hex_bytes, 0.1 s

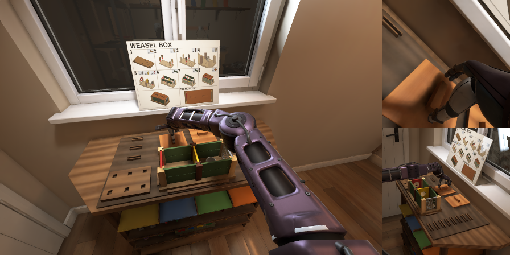R -100 453 541, 0 100 0, -27 0 96, 73, tips 12 -3 104, 20 82 105, 5 82 105, -8 34 55, -18 32 50. Base. Head -12 36. Camera 510, 0 59 81, 100 0 0

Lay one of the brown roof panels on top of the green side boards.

80180083D8008008002168008228038017E18028017D9805800800800800800800800800800800800
